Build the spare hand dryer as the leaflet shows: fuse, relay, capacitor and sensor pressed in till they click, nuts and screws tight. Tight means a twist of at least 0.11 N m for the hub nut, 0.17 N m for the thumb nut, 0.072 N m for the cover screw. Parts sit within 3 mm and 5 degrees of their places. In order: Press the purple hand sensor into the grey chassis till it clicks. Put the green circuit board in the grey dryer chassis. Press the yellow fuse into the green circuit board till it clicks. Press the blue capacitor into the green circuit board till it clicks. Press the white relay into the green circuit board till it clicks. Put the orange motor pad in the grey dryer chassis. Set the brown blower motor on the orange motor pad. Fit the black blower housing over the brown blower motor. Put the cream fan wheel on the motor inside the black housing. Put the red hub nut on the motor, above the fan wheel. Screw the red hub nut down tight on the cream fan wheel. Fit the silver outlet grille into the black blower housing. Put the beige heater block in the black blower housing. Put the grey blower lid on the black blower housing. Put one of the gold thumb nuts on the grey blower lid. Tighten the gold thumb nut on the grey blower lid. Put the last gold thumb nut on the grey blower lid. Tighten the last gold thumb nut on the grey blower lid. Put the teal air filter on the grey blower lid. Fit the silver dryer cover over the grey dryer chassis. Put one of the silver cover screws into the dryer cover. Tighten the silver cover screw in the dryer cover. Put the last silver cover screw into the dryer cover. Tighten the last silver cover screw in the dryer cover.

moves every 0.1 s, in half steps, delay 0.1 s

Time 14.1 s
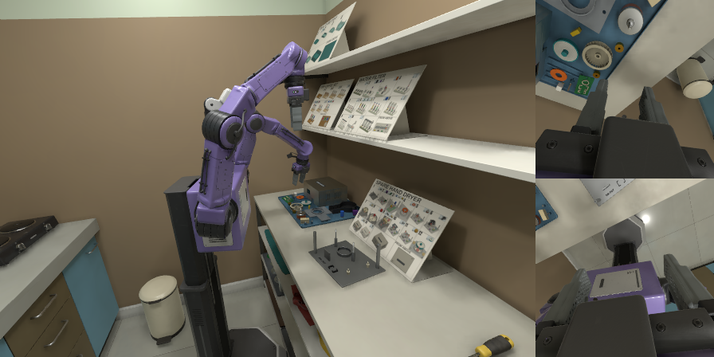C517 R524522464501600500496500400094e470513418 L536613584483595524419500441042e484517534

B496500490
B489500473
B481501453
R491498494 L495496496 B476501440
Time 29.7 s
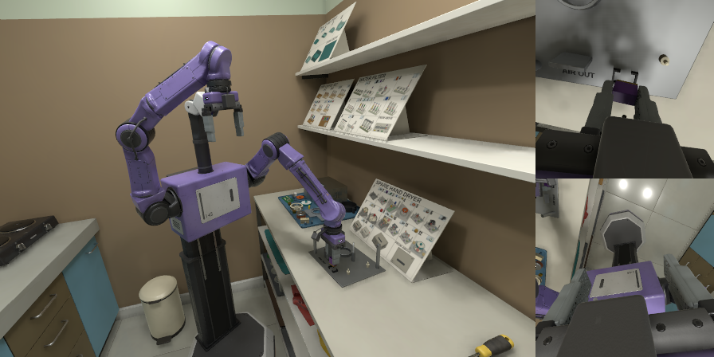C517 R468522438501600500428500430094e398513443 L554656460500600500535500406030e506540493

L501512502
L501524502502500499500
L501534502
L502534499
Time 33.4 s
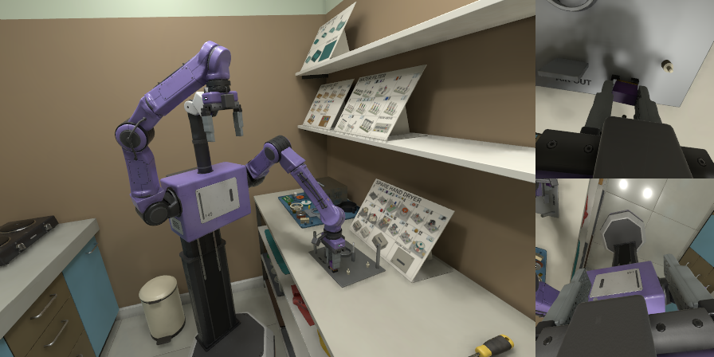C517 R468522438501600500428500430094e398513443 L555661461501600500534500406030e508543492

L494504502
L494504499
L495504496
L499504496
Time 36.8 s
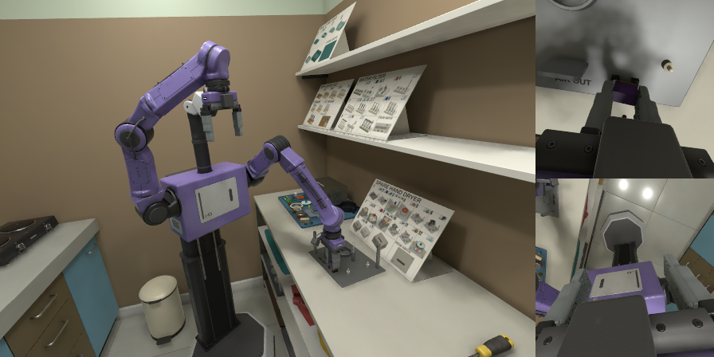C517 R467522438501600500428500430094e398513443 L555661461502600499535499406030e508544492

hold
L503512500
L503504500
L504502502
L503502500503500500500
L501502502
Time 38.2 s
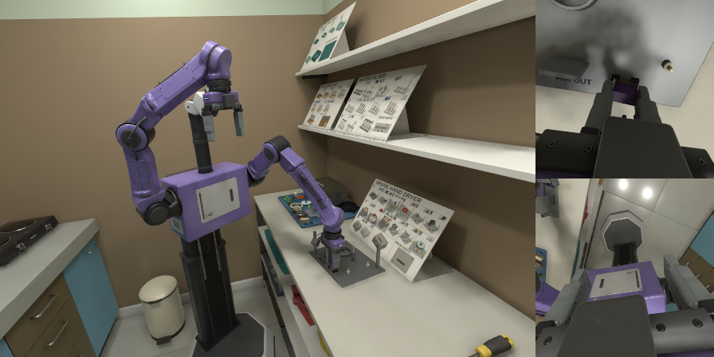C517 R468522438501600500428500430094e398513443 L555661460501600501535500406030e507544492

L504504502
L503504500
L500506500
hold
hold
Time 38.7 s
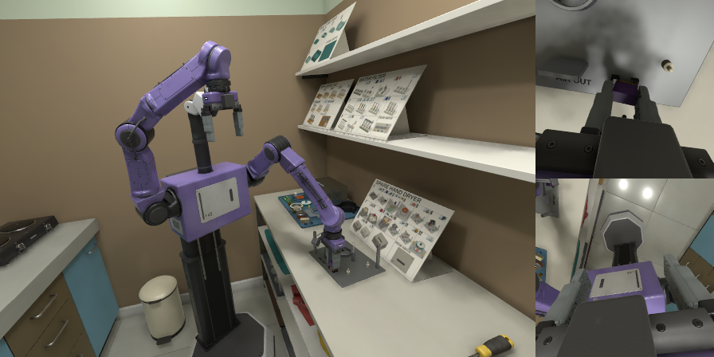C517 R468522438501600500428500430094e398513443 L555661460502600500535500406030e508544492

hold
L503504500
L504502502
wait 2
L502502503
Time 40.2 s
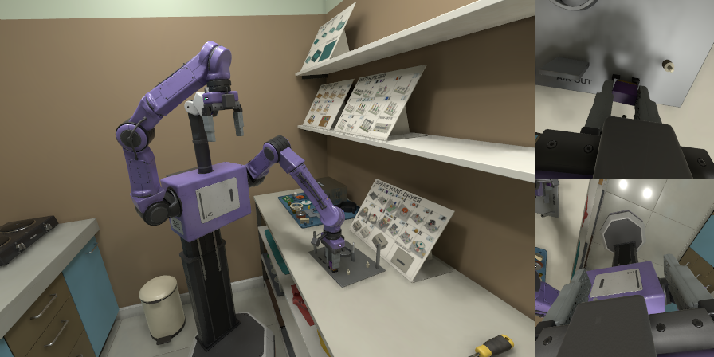C517 R468522438501600500428500430094e398513443 L555661461501600501535501406030e508544492

L503504500
L500506500
hold
hold
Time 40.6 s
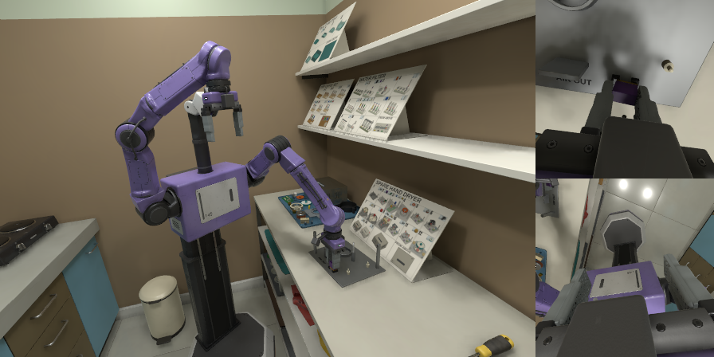C517 R468522438501600500428500430094e398513443 L555661461502600501535500406030e508543492

hold
L500494500
L500482500
L500472500
L500466500
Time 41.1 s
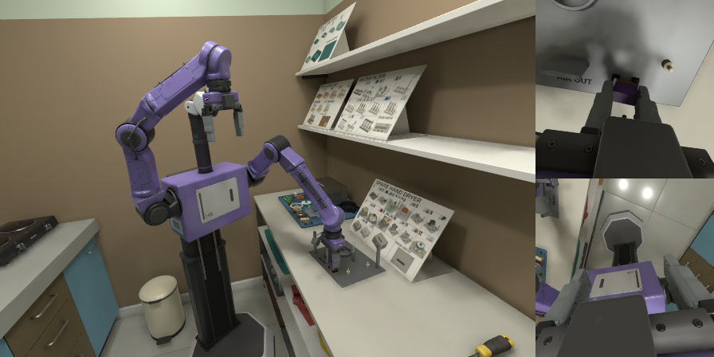C517 R468522438500600500428500430094e398513443 L555659460501600501535500406030e507542492

L498474501
hold
L500494500
hold
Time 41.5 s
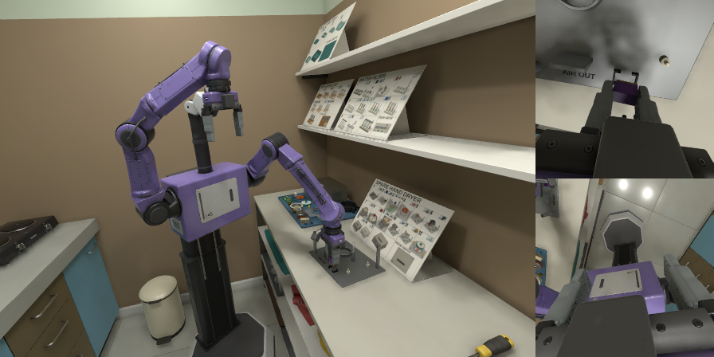C517 R468522438501600500428500430094e398513443 L555656461501600501535500406030e506541493

hold
hold
L500512500
L500524500
L500534500
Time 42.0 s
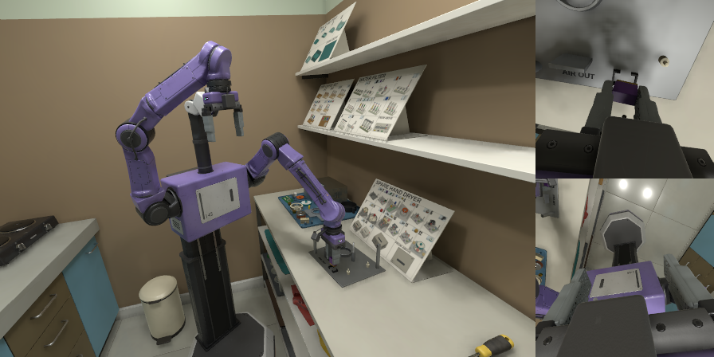C517 R468522438501600500428500430094e398513443 L555657461501600501535500406030e506541493

L500534500
L500532500
L500526500
L500520500
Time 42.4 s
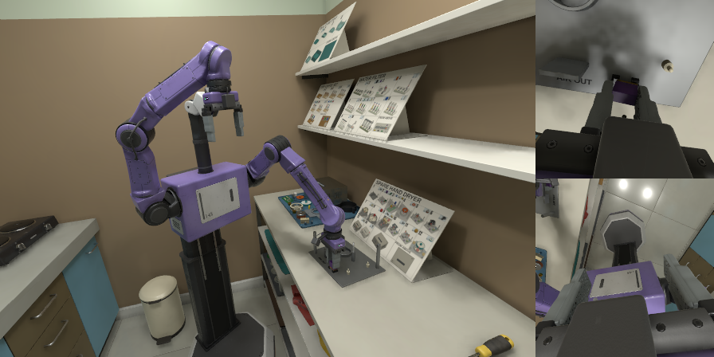C517 R468522438501600500428500430094e398513443 L555661461501600501535500406030e508544492

hold
L500520500
hold
hold
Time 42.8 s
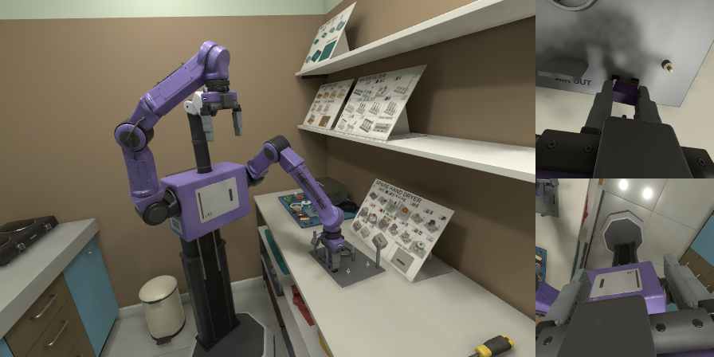C517 R467522438501600500428500430094e398513443 L555661461502600500535499406030e508544492

hold
L502512499
L503504500
L503502500
hold
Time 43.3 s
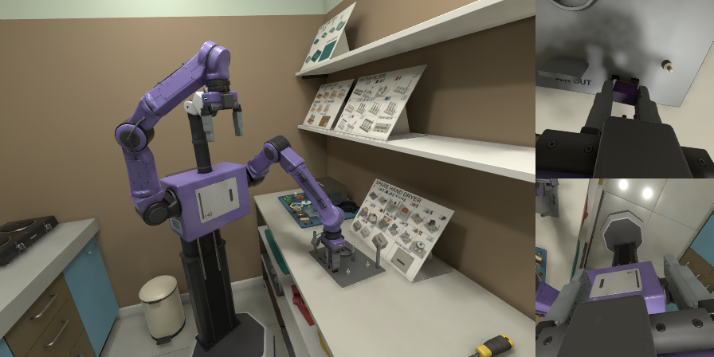C517 R468522438501600500428500430094e398513443 L555661461501600500534500406030e508544492

L501502502
L500502503
L497502502
L496502501
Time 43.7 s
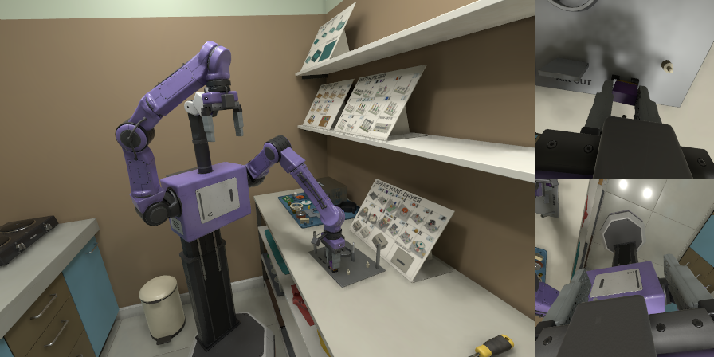C517 R468522438501600500428500430094e398513443 L555661461502600500535500406030e508543492

L496502498
L498502497
L499502496
L502502496
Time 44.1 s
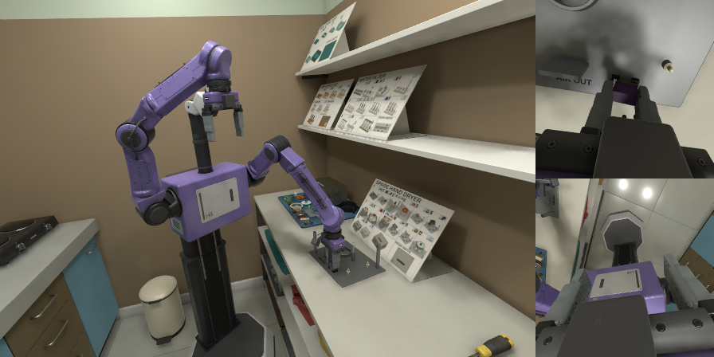C517 R468522438501600500428500430094e398513443 L555661461502600501535500406030e507543492

L503502498
L503504500
hold
L500506500
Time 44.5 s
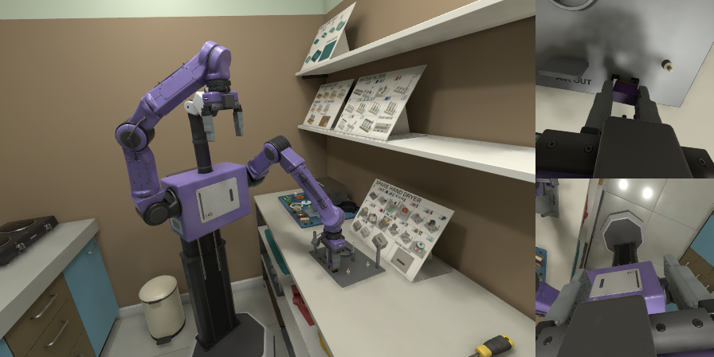C517 R468522438501600500428500430094e398513443 L555661460501600501534500406030e508544492

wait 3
L503504500
L506502501
hold
hold
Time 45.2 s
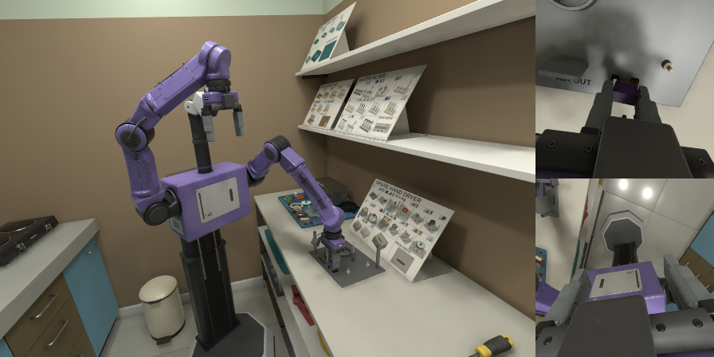C517 R468522438501600500428500430094e398513443 L555661460501600501534500406030e508544492

L502502503
L499502506
L497504502
L494504502
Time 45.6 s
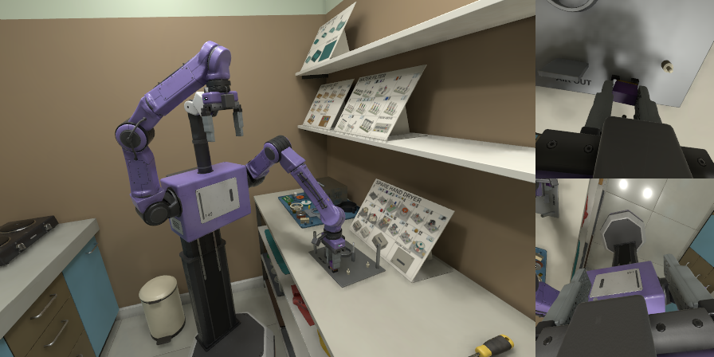C517 R468522438501600500428500430094e398513443 L555661461501600500535500406030e508543492

L494502499
L495502496
L498502494
L504502495
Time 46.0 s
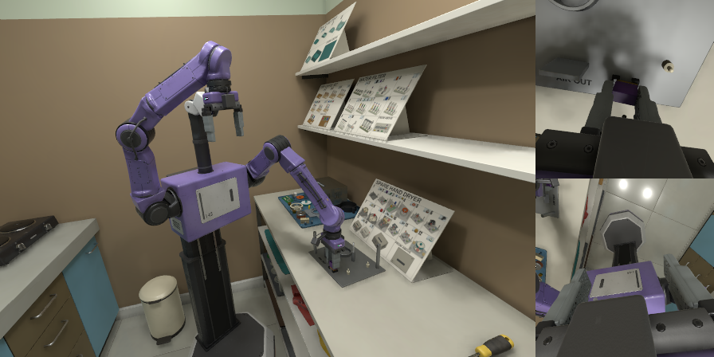C517 R468522438501600500428500430094e398513443 L555661461502600501535500406030e507543492

L505504496
L506504501
L503504500
L500506500
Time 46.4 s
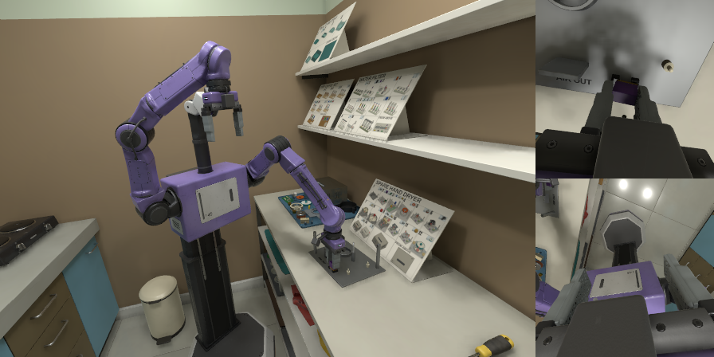C517 R468522438501600500428500430094e398513443 L555661460501600501534500406030e508544492

hold
hold
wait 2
L500494500
L500482500
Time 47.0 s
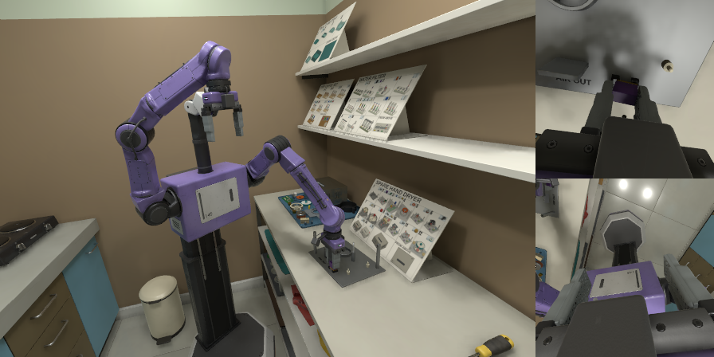C517 R468522438501600500428500430094e398513443 L555661460502600501535500406030e508543492

L500472500
L500466500
L498474501
hold
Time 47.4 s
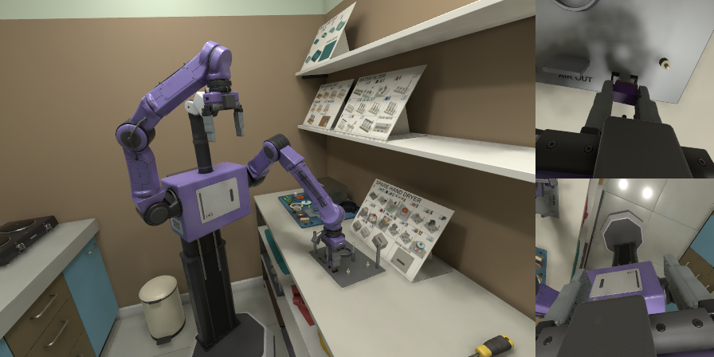C517 R468522438500600500428500430094e398513443 L555657460501600501535500406030e506541493

L500494500
hold
hold
hold
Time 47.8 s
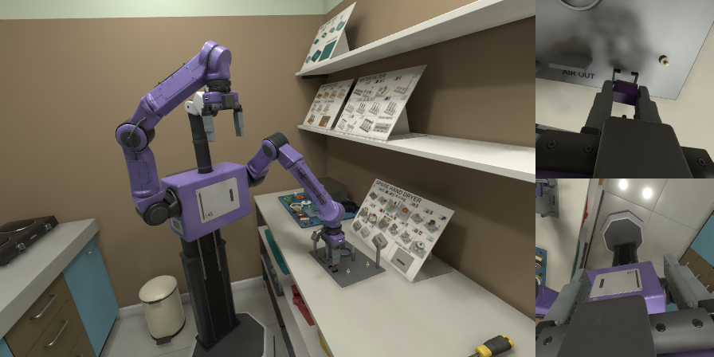C517 R468522438500600500428500430094e398513443 L555656460501600501535500406030e506540493

L500512500
L500524500
L500534500
L500534500
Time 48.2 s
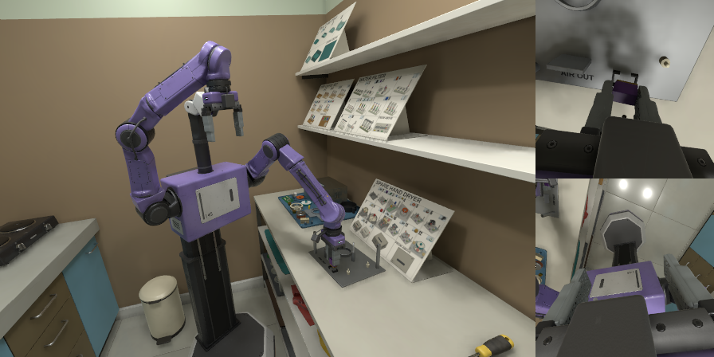C517 R468522438501600500428500430094e398513443 L555658460501600501535500406030e507542492

L500532500
L500526500
L498522501
hold
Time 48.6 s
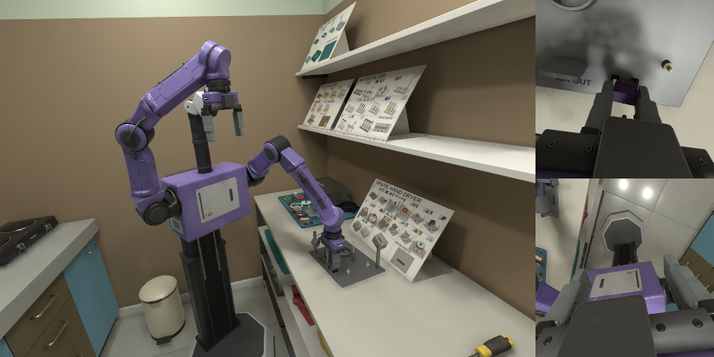C517 R467522439501600500428500430094e398513443 L555661460503600500535499406030e508544492

hold
hold
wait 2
L501512502
L503504500
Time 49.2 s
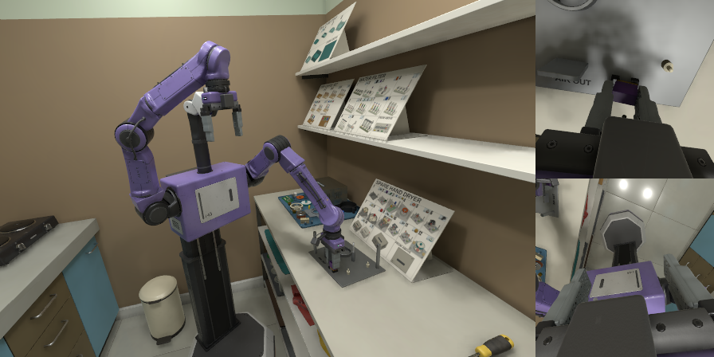C517 R467522438501600500428500430094e398513443 L555661461502600499535499406030e508544492

L504502502
hold
L501502502
L500502503
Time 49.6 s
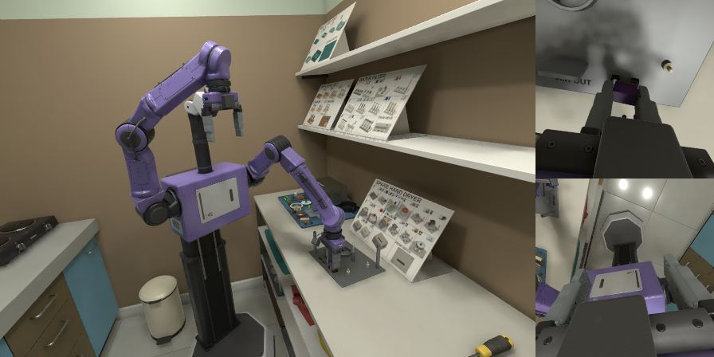C517 R468522438501600500428500430094e398513443 L555661460501600501534500406030e508543492

L497504502
L496504501
hold
L498502497
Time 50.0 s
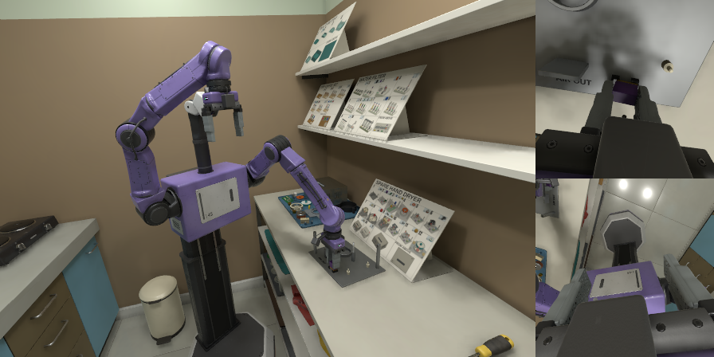C517 R468522438501600500428500430094e398513443 L555661461502600500535500406030e508543492

hold
L500502497
L502504499
L503504500
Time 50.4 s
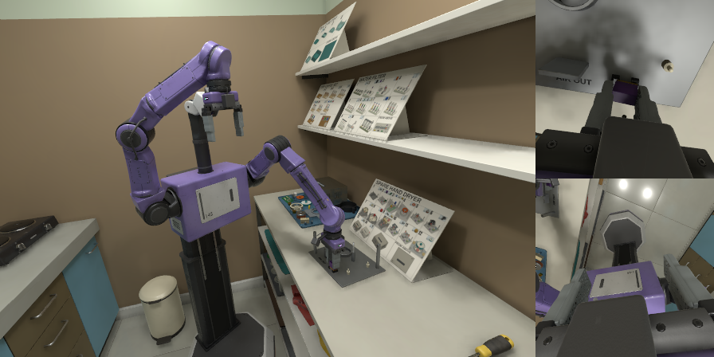C517 R468522438501600500428500430094e398513443 L555661460501600501535500406030e508543492

hold
L500506500
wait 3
L503504500
L504502502
hold
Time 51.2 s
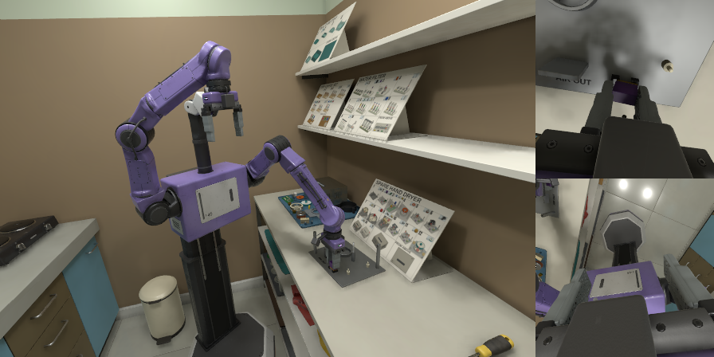C517 R468522438501600500428500430094e398513443 L555661460501600501535500406030e508543492

hold
L502502503
L499502506
L497504502
L494504502
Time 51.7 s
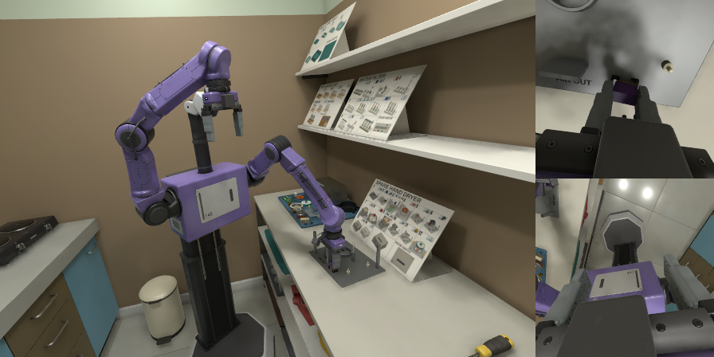C517 R468522438501600500428500430094e398513443 L555661461501600500535500406030e508543492

L494502499
L495502496
L499502496
L502504496
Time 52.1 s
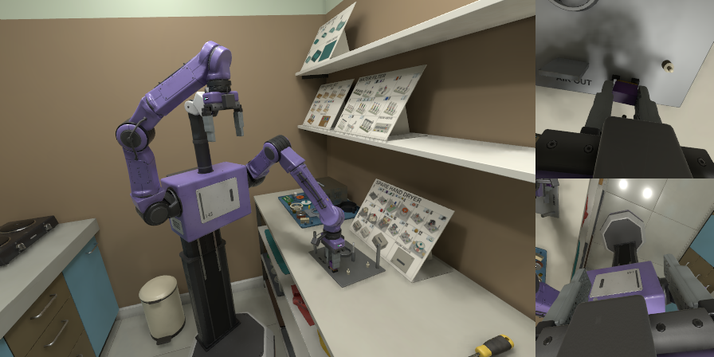C517 R468522438501600500428500430094e398513443 L555661461502600501535500406030e507543492

L503504498
L506504501
L503504500
L500506500
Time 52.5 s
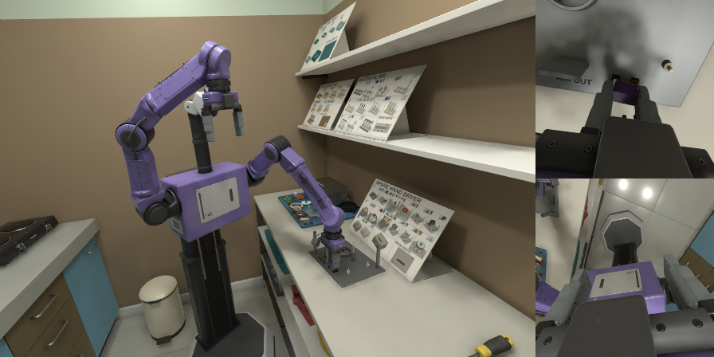C517 R468522438501600500428500430094e398513443 L555661461501600501534500406030e508544492

L500506500500500500500
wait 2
L500494500
L500482500
L500472500
